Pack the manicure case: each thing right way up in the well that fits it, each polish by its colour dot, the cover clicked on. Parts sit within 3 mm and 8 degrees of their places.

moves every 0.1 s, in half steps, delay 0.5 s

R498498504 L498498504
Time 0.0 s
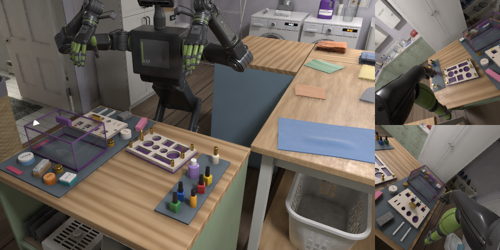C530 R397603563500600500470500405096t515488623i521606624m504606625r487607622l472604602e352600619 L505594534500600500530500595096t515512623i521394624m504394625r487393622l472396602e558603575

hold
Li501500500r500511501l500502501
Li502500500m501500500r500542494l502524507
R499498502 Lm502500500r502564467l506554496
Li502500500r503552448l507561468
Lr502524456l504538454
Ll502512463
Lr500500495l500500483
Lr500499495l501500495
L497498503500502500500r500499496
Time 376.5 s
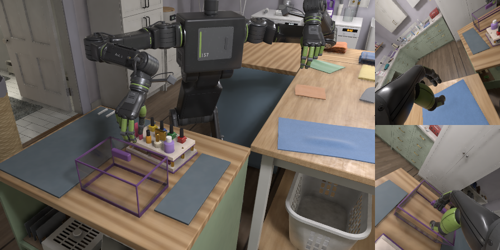C530 R461627452500600500458500409033t514523625i524571625m507571625r490540566l479539560e418580531 L612593533500600499515501599032t515477624i524430625m507430625r490459566l479461560e658586606

hold
R499498502
hold
hold
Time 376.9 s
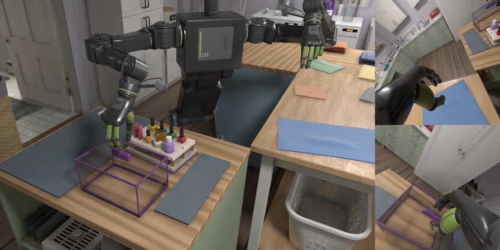C530 R453628445500600500453500412033t514523625i524571625m507571625r490540566l479539560e419581529 L612593533500600499515501599032t515477624i524430625m507430625r490459566l479461560e658586606

hold
R499502502
R497508501
R496516498500502500500
R496520498
R499524502
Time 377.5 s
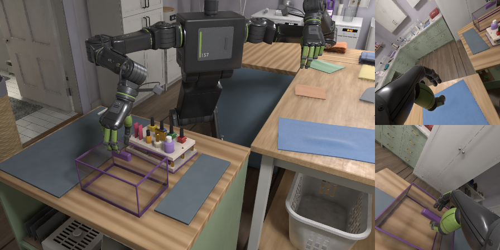C530 R453630444500600500453500412033t514523625i524571625m507571625r490540566l479539560e419582529 L612593533500600499515501599032t515477624i524430625m507430625r490459566l479461560e658586606

R499522502
R499518502
R499512502
hold
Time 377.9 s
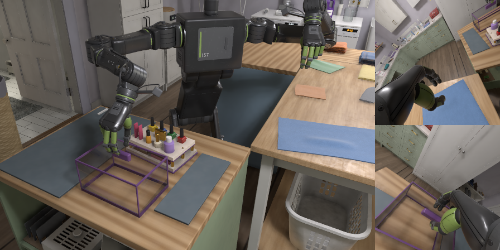C530 R452633443500600500453500412033t514523625i524571625m507571625r490540566l479539560e419582529 L612593533500600499515501599032t515477624i524430625m507430625r490459566l479461560e658586606

hold
Rt501506500i500495500m500496500
hold
Rt500506500i500495500m500496500
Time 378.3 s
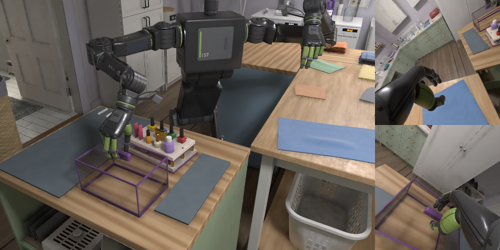C530 R452638443500600500452500412033t514523625i524571625m507571625r490540566l479539560e420584529 L612593533500600499515501599032t515477624i524430625m507430625r490459566l479461560e658586606

Rt500505500i500495500m500495500
Rt500504500i500495500
Rt500504500i500495500m500495500
Rt500500499i500495500m500495500
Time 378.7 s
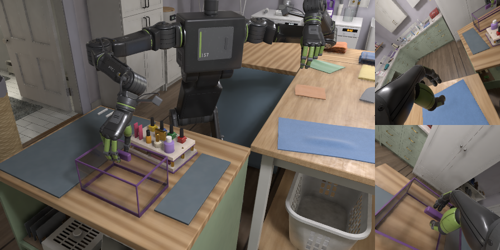C530 R452639443500600500452500412029t515526625i524569625m507569625r490540566l479539560e420584529 L612593533500600499515501599032t515477624i524430625m507430625r490459566l479461560e658586606

Ri500495500m500495500
Ri500499500m500495500
Rt500501500i499498500m499500500
R500498504t501514496i498493497m499496497r500500498l500500499
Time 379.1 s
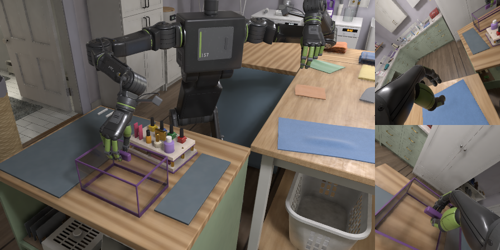C530 R452639443500600500452500412017t515531625i524563625m507564625r490540566l479539560e420584529 L612593533500600499515501599032t515477624i524430625m507430625r490459566l479461560e658586606

Rt503526491i497487495m499490495r500500497l500500497
Rt504533486i497483493m499485493
Rt504531486r500500497l501500497
Ri497483493m500485493r500500497l501501497
hold
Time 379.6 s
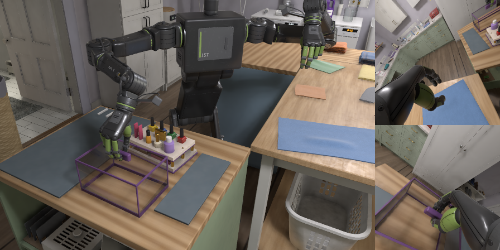C530 R452639443500600500452500412014t515530624i524560626m506559626r490540566l479539560e420584529 L612593533500600499515501599032t515477624i524430625m507430625r490459566l479461560e658586606

Rr500500497l500500498
Rt503530486l500500498
Rm498485492r500501497l500500498
hold
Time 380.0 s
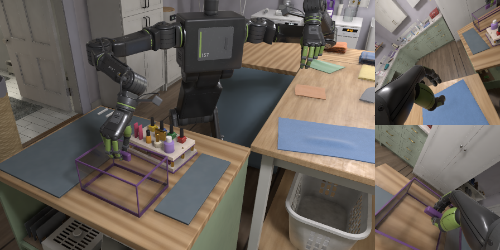C530 R452639443500600500452500412010t515534624i524559625m505559625r490540563l479539557e419584529 L612593533500600499515501599032t515477624i524430625m507430625r490459566l479461560e658586606

R501492503
R501486503r499501498l500501499
R501478503e501488498
R501470503
R501460503r500502499l500501499
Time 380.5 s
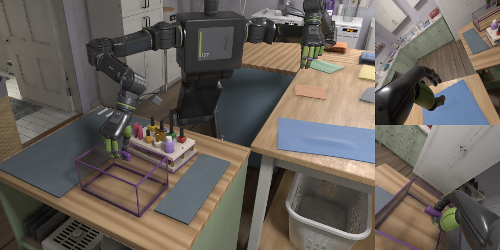C530 R452639443500600500452500412010t515534624i523559625m508559625r490540558l479540553e419584529 L612593533500600499515501599032t515477624i524430625m507430625r490459566l479461560e658586606

R503454503
R501448503
R501444503
R503438503
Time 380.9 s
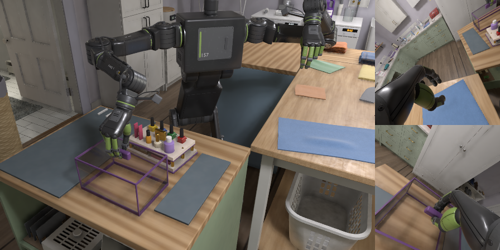C530 R452636443500600500452500412010t515534624i523559625m508559625r490541557l479541552e419583529 L612593533500600499515501599032t515477624i524430625m507430625r490459566l479461560e658585606

R504432502
R504426502
R504426506e509472495
R507428514
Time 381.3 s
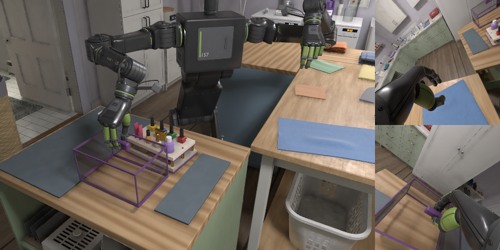C530 R452627443500600500452500412010t515534624i523559625m508559625r490543556l478542551e419581529 L612593533500600499515501599032t515477624i524430625m507430625r490459566l479461560e658585606

R512436522
R519452538500502500500
R524466551500504500500
R526480558
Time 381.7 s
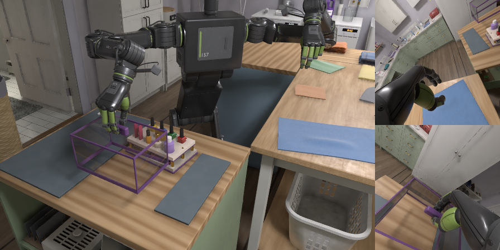C530 R452613443500600500452500412010t515534624i523559625m508559625r490543556l478542551e420577528 L612593533500600499515501599032t515477624i524430625m507430625r490459566l479461560e658585606

R526490563500504500500
R528494563
R532496563
R532496563502504501500
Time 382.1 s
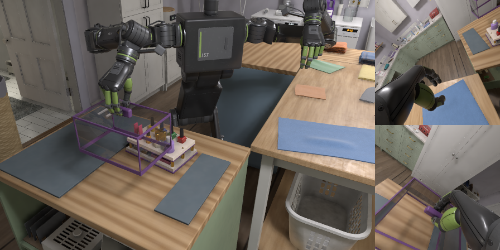C530 R455602449500600500451500413010t515534624i523559625m508559625r490543556l478542551e420573529 L612593533500600499515501599032t515477624i524430625m507430625r490459566l479461560e658585606

R530496564e498492506
R530496564501504498500e498490506
R532496565
R532494563502504501500
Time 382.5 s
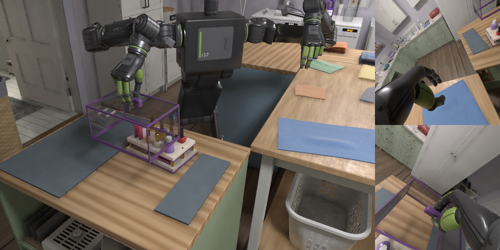C530 R461600462500600499450499414010t515534624i522559625m508559625r490543556l478542551e417573532 L612593533500600499515501599032t515477624i524430625m507430625r490459566l479461560e658585606

R531496562502504501500
R531496562e508482497
R529500562501502498500t502530487m497484492e506470500
R524516551503504499500e506472500
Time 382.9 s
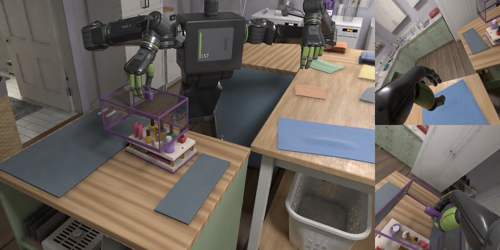C530 R468600476500600499447499415010t515534624i522559625m508559625r490543556l478542551e416572534 L612593533500600499515501599032t515477624i524430625m507430625r490459566l479461560e658586606

R517534537e506482500
R511546522i499483493m501485492e503498499
R503544508500500500500e500510496
R498542504e499514497
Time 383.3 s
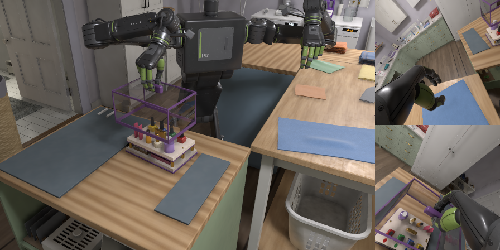C530 R475601489500600499445499416010t515534624i522559625m508559625r490543556l478542551e417570533 L612593533500600499515501599032t515477624i524430625m507430625r490459566l479461560e658586606

R498536504t503531486i497487495m498484492
R498528504
R499522502
R499514502
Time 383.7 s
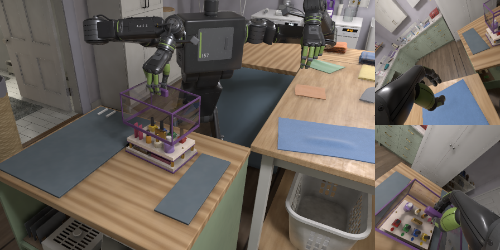C530 R478609496500600500444500417010t514533624i524558625m506558625r490543556l478542551e418566533 L612593533500600499515501599032t515477624i524430625m507430625r490459566l479461560e658586606

R499508502
Rt506531486
hold
R499496502
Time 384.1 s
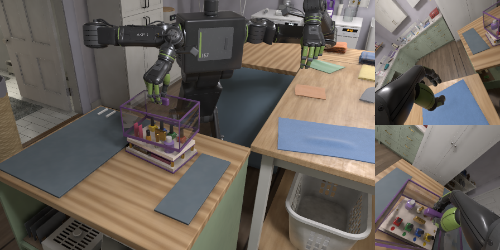C530 R478617496500600500444500417010t512533624i524557625m506559625r490543556l478542551e417569533 L612593533500600499515501599032t515477624i524430625m507430625r490459566l479461560e658586606

hold
hold
hold
hold
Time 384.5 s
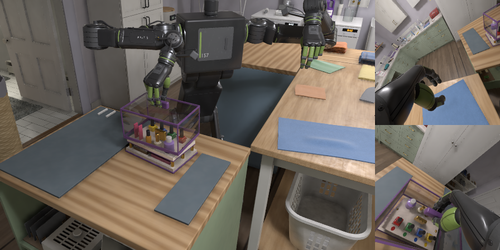C530 R478620496500600500444500417010t513533624i524557625m506559625r490543556l478542551e417570533 L612593533500600499515501599032t515477624i524430625m507430625r490459566l479461560e658586606

hold
hold
hold
Rt506531486i497486494
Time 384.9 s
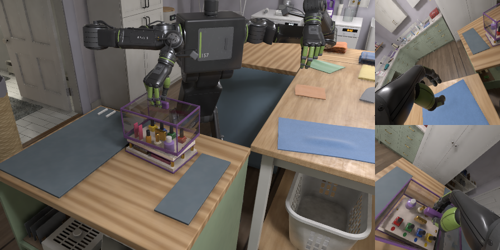C530 R478620496500600500444500417010t513533624i524557625m506559625r490543556l478542551e417571533 L612593533500600499515501599032t515477624i524430625m507430625r490459566l479461560e658586606

hold
hold
hold
hold
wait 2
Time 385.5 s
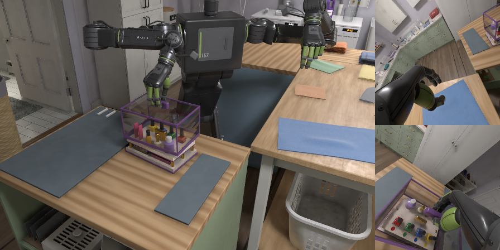C530 R478620496500600500444500417010t514533624i524557625m506559625r490543556l478542551e417571533 L612593533500600499515501599032t515477624i524430625m507430625r490459566l479461560e658586606

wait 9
Rt507531486
hold
hold
hold
hold
hold
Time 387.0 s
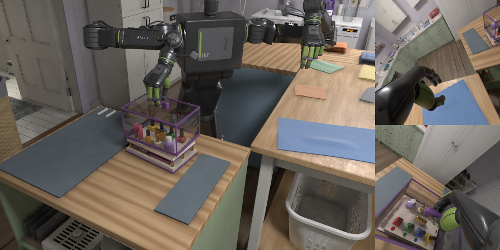C530 R478620496500600500444500417010t514533624i525557625m506559625r490543556l478542551e417571533 L612593533500600499515501599032t515477624i524430625m507430625r490459566l479461560e658586606

hold
hold
Rt503532485i496484493m500486492
hold
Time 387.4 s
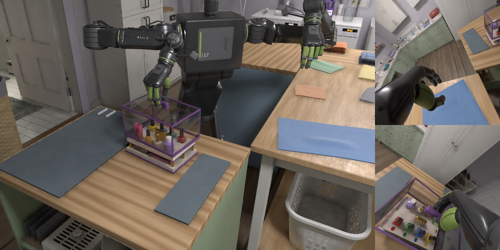C530 R478620496500600500444500417010t517533624i525558625m506558625r490543556l478542551e417571533 L612593533500600499515501599032t515477624i524430625m507430625r490459566l479461560e658586606

hold
hold
hold
hold
hold
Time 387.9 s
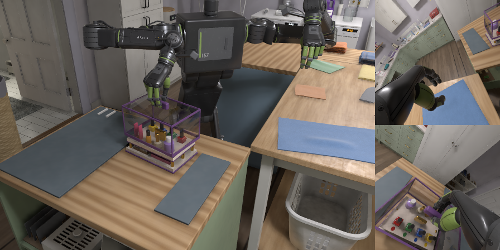C530 R478620496500600500444500417010t517533624i525558625m506558625r490543556l478542551e417571533 L612593533500600499515501599032t515477624i524430625m507430625r490459566l479461560e658586606

hold
hold
hold
hold
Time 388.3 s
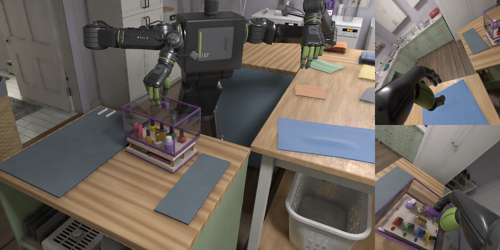C530 R478620496500600500444500417010t516533624i524558625m509558625r490543556l478542551e417571533 L612593533500600499515501599032t515477624i524430625m507430625r490459566l479461560e658586606

hold
hold
Ri497485494m496484492
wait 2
Rt504531486m501487493
Rt503529488i496486495m502489494
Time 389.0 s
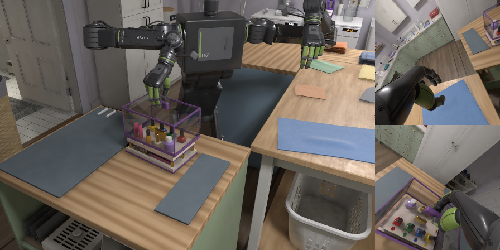C530 R478620496500600500444500417010t516533624i524558625m509558625r490543556l478542551e417571533 L612593533500600499515501599032t515477624i524430625m507430625r490459566l479461560e658586606

Rt503526489i497488495m502490494
Rt502523491i497489496m500489495
Rt502522492m499490495
Rt502521492i497489496m499490495
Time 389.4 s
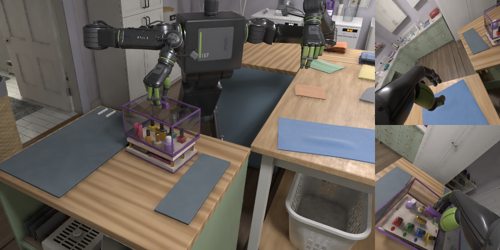C530 R478620496500600500444500417010t516533624i525558625m503558625r490543556l478542551e417571533 L612593533500600499515501599032t515477624i524430625m507430625r490459566l479461560e658586606

Rt502520493i498490496
Rt501520493m500491496
Rt501519493
hold
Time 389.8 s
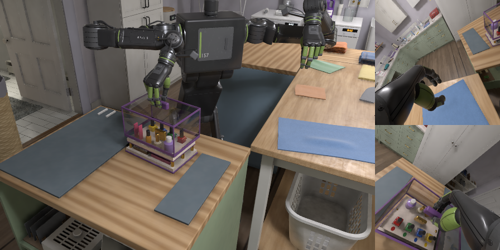C530 R478620496500600500444500417011t516533624i525559626m506559625r490543556l478542551e417571533 L612593533500600499515501599032t515477624i524430625m507430625r490459566l479461560e658586606

Ri498491497
hold
hold
hold
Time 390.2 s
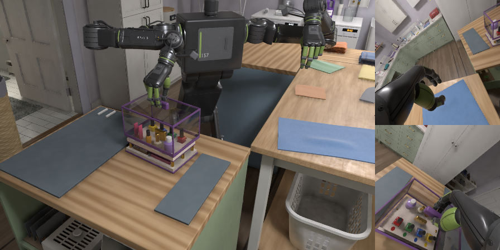C530 R478620496500600500444500417011t516533624i524558625m506559625r490543556l478542551e417571533 L612593533500600499515501599032t515477624i524430625m507430625r490459566l479461560e658586606

hold
hold
hold
hold
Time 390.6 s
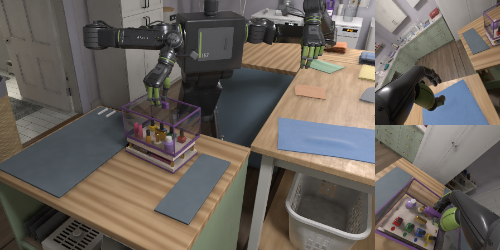C530 R478620496500600500444500417011t515533624i524559626m506559625r490543556l478542551e417571533 L612593533500600499515501599032t515477624i524430625m507430625r490459566l479461560e658586606

Rt501518494m500491496
hold
hold
hold
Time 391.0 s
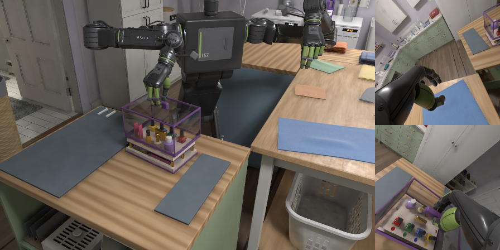C530 R478620496500600500444500417011t515533624i524559626m506559625r490543556l478542551e417571533 L612593533500600499515501599032t515477624i524430625m507430625r490459566l479461560e658586606

hold
hold
hold
hold
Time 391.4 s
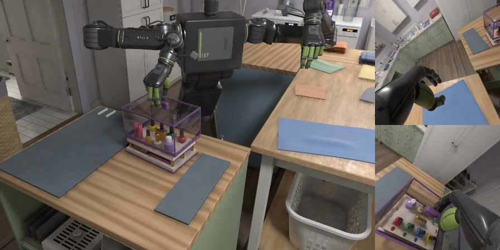C530 R478620496500600500444500417011t515533624i524558626m506559625r490543556l478542551e417571533 L612593533500600499515501599032t515477624i524430625m507430625r490459566l479461560e658586606

hold
hold
hold
hold
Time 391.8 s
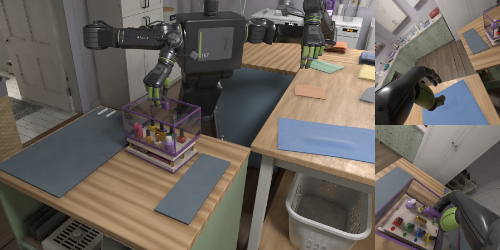C530 R478620496500600500444500417011t515533624i524558626m506559625r490543556l478542551e417571533 L612593533500600499515501599032t515477624i524430625m507430625r490459566l479461560e658586606

hold
hold
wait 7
Rt500518494
hold
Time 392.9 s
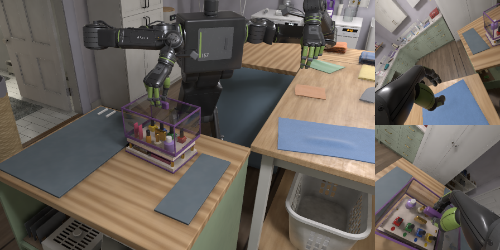C530 R478620496500600500444500417011t515533624i524558626m506559625r490543556l478542551e417571533 L612593533500600499515501599032t515477624i524430625m507430625r490459566l479461560e658586606

hold
hold
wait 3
R499496502499502502500
R497498501
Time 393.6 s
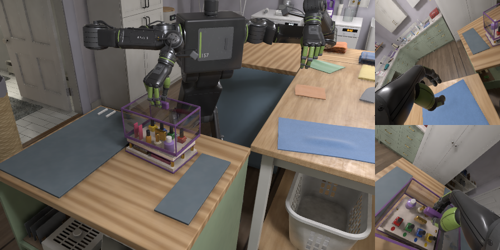C530 R478620496500600500444500417011t514532624i524558625m506559625r490543556l478542551e417571533 L612593533500600499515501599032t515477624i524430625m507430625r490459566l479461560e658586606

R497498501498502504500
R499498502
R499500502
R499502502
R499502502499502502500
R499504502
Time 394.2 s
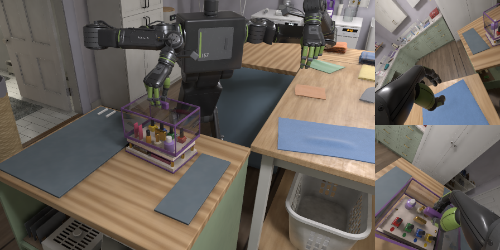C530 R478620496499600500443499418011t514532624i524558625m506559625r490543556l478542551e417571532 L612593533500600499515501599032t515477624i524430625m507430625r490459566l479461560e658586606

R499504502
R499504502
R498504504
R498506504
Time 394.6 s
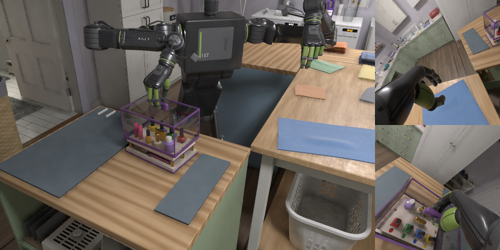C530 R477621496498600499443498418011t514532624i524558625m506559625r490543556l478542551e418571532 L612593533500600499515501599032t515477624i524430625m507430625r490459566l479461560e658586606

R499506502
R499506502
R499504502
R501504503
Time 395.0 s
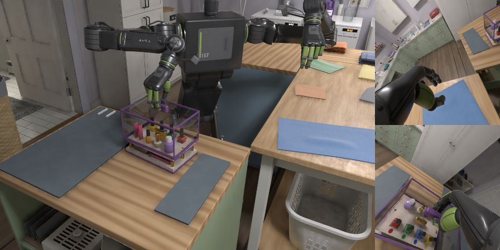C530 R477623495497600499442497418011t514532624i524558625m506559625r490543556l478542551e418571531 L612593533500600499515501599032t515477624i524430625m507430625r490459566l479461560e658586606

R502506501
R499506502
R499506502t502519493
R499506502
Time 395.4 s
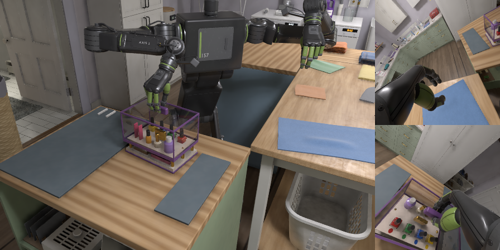C530 R477625495497600499442497418011t514532624i524558625m506559625r490543556l478542551e418572531 L612593533500600499515501599032t515477624i524430625m507430625r490459566l479461560e658586606

R501506503
R500504504
R500504504
R499504502
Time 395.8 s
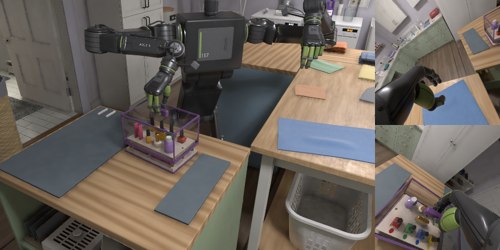C530 R477627495497600499442497418011t514532624i524558625m506559625r490543556l478542551e418573531 L612593533500600499515501599032t515477624i524430625m507430625r490459566l479461560e658586606

R499502502
R499500502
R498500504
hold
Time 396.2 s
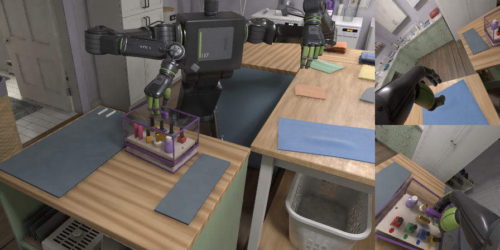C530 R477630495497600499442497418011t515533624i524558626m506559625r490543556l478542551e419574530 L612593533500600499515501599032t515477624i524430625m507430625r490459566l479461560e658586606

R499498502
hold
hold
hold
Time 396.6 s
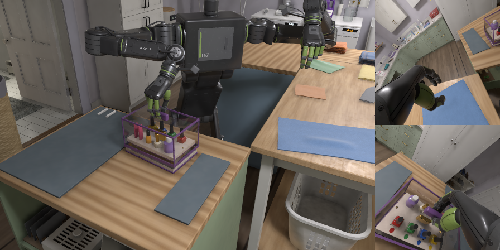C530 R477631495497600499442497418011t515533624i524558626m506559625r490543556l478542551e419575530 L612593533500600499515501599032t515477624i524430625m507430625r490459566l479461560e658586606

hold
hold
hold
R501496503
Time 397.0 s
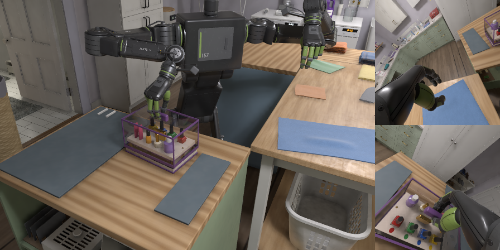C530 R477632496497600499442497418011t515533624i524558626m506559625r490543556l478542551e419575530 L612593533500600499515501599032t515477624i524430625m507430625r490459566l479461560e658586606

R501498503
hold
R499498502500502500500
R499498502
